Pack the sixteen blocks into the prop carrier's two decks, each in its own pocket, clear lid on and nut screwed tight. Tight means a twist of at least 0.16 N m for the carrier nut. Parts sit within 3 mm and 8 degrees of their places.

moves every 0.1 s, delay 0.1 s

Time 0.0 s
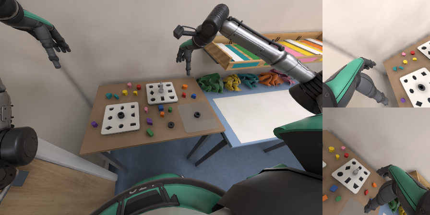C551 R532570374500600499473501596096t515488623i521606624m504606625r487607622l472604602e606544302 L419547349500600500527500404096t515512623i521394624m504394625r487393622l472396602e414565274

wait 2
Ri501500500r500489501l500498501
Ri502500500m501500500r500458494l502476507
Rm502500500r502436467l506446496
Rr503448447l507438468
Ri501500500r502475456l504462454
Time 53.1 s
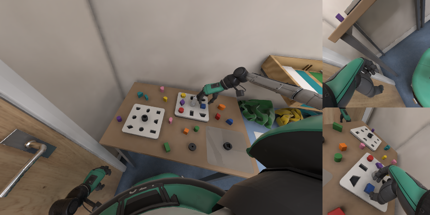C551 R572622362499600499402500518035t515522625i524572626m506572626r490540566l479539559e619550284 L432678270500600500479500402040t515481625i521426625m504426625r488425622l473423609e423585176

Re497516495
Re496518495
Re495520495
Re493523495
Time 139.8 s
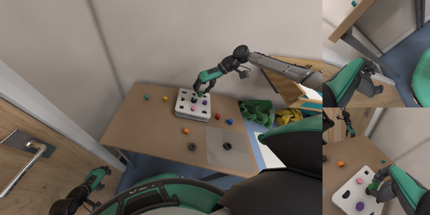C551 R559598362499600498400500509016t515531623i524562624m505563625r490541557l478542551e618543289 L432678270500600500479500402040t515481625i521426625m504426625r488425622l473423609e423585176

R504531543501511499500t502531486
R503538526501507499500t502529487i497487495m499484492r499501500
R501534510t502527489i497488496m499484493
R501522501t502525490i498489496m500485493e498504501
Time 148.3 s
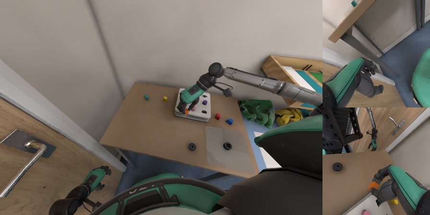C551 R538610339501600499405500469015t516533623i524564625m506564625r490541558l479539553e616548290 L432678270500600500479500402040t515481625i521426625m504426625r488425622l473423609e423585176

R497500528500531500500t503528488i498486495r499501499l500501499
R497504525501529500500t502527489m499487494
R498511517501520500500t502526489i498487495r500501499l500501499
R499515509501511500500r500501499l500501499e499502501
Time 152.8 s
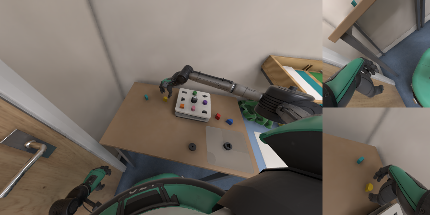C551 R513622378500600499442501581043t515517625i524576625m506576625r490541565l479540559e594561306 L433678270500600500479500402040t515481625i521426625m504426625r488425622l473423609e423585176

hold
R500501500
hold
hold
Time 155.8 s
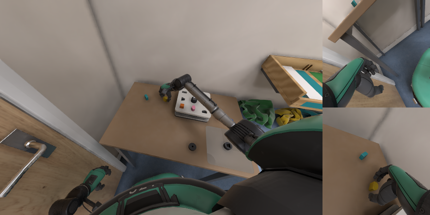C551 R513631379500600500439500580043t515517625i524576625m506576625r490540566l478539560e578588293 L432678270500600500479500402040t515481625i521426625m504426625r488425622l473423609e423585176

hold
hold
R500499500500501500500t500506500i500495500m500495500
Rt500512500i500489500m500489500
Rt499512500i500488500m500488500
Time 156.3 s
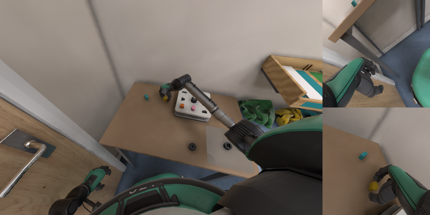C551 R513631379500600500440500580038t516520625i524573625m506573625r490540566l478539560e578588293 L432678270500600500479500402040t515481625i521426625m504426625r488425622l473423609e423585176

R500500499500499500500t500511498i499495499m500495499r500500499l500500499
Rt500501500i500499500m500499500r500501500l501500500
R500500500t501512497i499494499m500494498r500500499l501500499
Rt503526491i498485496m499485495r500500498l501501498
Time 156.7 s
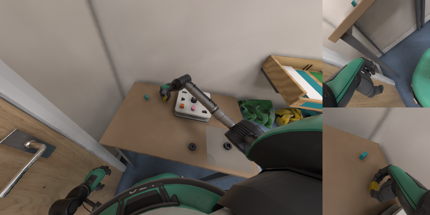C551 R513631379500600500439500580023t515528624i524567625m506567625r490540566l479539559e578588292 L432678270500600500479500402040t515481625i521426625m504426625r488425622l473423609e423585176

Rt505541479i497478491m499479490r500500497
R500499500t504538481i497480492m499481491r500500497l501500497
R501495499t503534485i498482494m499483493r500500497l500500498
R504482497500499500500t503530487i498484494m499484493r500500497l500500498
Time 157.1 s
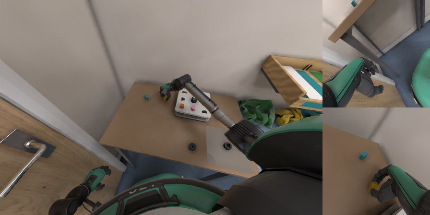C551 R513631379500600499439501580018t516531624i523564625m506564625r490540563l479539556e578588292 L432678270500600500479500402040t515481625i521426625m504426625r488425622l473423609e423585176

R510468494500498500500t502526490i498486496m500487495r500500497l500500498
R523461487500495500500t502519493i498490497m500489496r500500497l500501498
R535462479499491500500t501514496i498493498m500492497l500501498
R544468473499489500500t500510498i499494499m500494498r500501497l500501498
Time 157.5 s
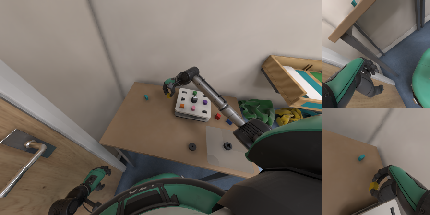C551 R520617374500600500435500576019t515530624i524564625m506565625r490540559l479540554e585586292 L433678270500600500479500402040t515481625i521426625m504426625r488425622l473423609e423585175

R547474470499488500500t500508498i499496499m501495498l500501498e543485476
R549479469499487500500t500508498e542483472
R551483469499487500500t501507498i499497499m500496498r499501499l500501499e541479469
R552489468499487500500t501508498m500495498r499502500e537479466
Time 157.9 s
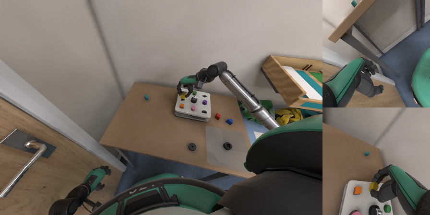C551 R540607362500600500423500564020t515529624i524564625m506565625r491541557l478541552e603579282 L432678270500600500479500402040t515481625i521426625m504426625r488425622l473423609e423585176

R552494468499486500500t501512497i499495499m500493498e529484463
R551503469499486500500t501517495i498493498m500491497r500501500e519493462
R547512471499488499500t501518494i498492497r500501499e510500464
R532521480499492499500t501517495
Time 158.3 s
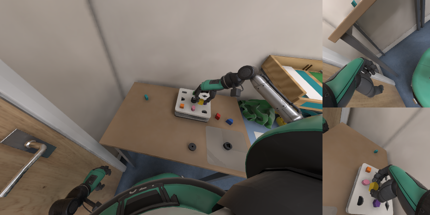C551 R562606348499600501412499547020t515529624i524564625m506565625r490543557l478542551e615573266 L432678270500600500479500402040t515481625i521426625m504426625r488425622l473423609e423585176

R516525490t501515496i499493498
R506518497t501516495
R502507499499499500500t502518495i499492498m499490496
hold
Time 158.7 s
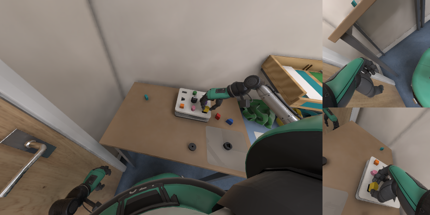C551 R569614344499600500410500543019t515529624i524564625m506565625r490543556l478542551e616576258 L432678270500600500479500402040t515481625i521426625m504426625r488425622l473423609e423585176

hold
Rt501516495m500491496
Rt501514496i499493498m500492497
Rt501513496
Ri499494498
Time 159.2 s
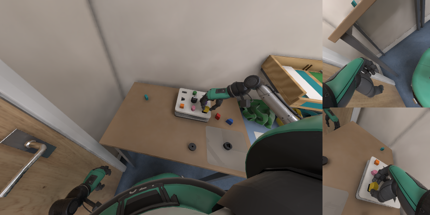C551 R569614344499600500409500542019t515529624i524564625m506565625r490543556l478542551e616575258 L432678270500600500479500402040t515481625i521426625m504426625r488425622l473423609e423585176

Rm500493497
hold
R500500500t501517495i498493498m500491497
R499502501t501518495i498492498
R499504502500499500500t501519494m500490496
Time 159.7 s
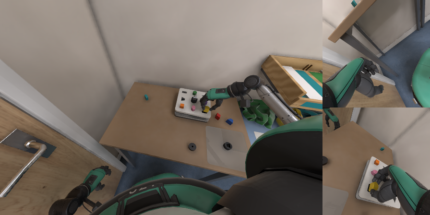C551 R569614344499600500409500542019t515529624i524563625m506565625r490543556l478542551e616575258 L432678270500600500479500402040t515481625i521426625m504426625r488425622l473423609e423585176

R500505502t501518494
R500505501t501517495
R499506500t501515496m500491497
R500507499i499493498
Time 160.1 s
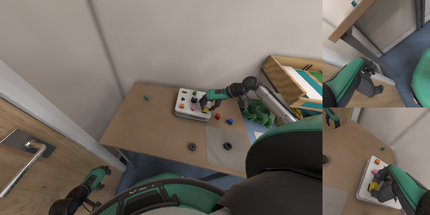C551 R569616344499600499409500541019t515530624i524564625m506565625r490543556l478542551e615576258 L432678270500600500479500402040t515481625i521426625m504426625r488425622l473423609e423585176

R500508500t501514496m500492497
R500507500t501514496i499494498
R500504500t500512496m500493497
R500502500t500512497i499495498
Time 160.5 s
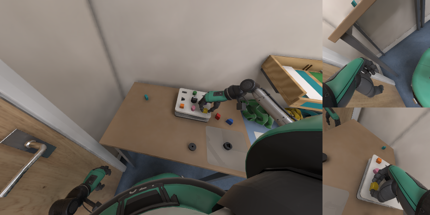C551 R568619344499600499409500541019t515529624i524563625m506565625r490543556l478542551e615577258 L432678270500600500479500402040t515481625i521426625m504426625r488425622l473423609e423585176

hold
Rt501516495i499493498m500492497
Rt502519494i498492498m500491496
Rt502520494i498491498m500490496
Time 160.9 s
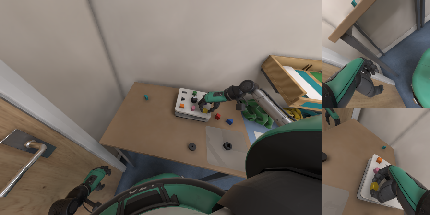C551 R568620344499600499409500541020t515529624i524563625m506564625r490543556l478542551e615577258 L432678270500600500479500402040t515481625i521426625m504426625r488425622l473423609e423585176

Rt501515496i499493498m500492497
Rt500505499i500498499m500497499
R500500500500501500500t500499500i500501500m500501500
Rt500499500i500502500
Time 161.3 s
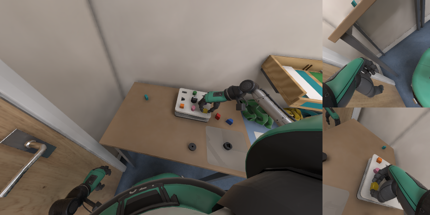C551 R568620344499600500409500541020t515529624i524563625m506564625r490543556l478542551e615577258 L432678270500600500479500402040t515481625i521426625m504426625r488425622l473423609e423585176

R500500500500499500500t500498500i500502500m500502500
Rt500498500i500502500m500502500
R500498500500500500500t500494500i500505500m500506500r500499501l500499501
R501488500500502500500t500495500i500505500r500500503l500500503
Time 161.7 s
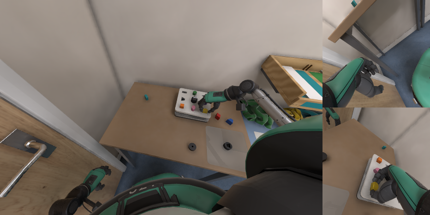C551 R568620344499600499409500541025t515526624i524566625m506567625r490543556l478542551e615577258 L432678270500600500479500402040t515481625i521426625m504426625r488425622l473423609e423585176

R503479500500506500500i500504500r500498506l500499503
R507482500500518500500i500502500r500499503l501497504
R510490500500529500500i500501500m501500500r500497504l501498505
R513495500500534501500i500501500r500498504l500500503
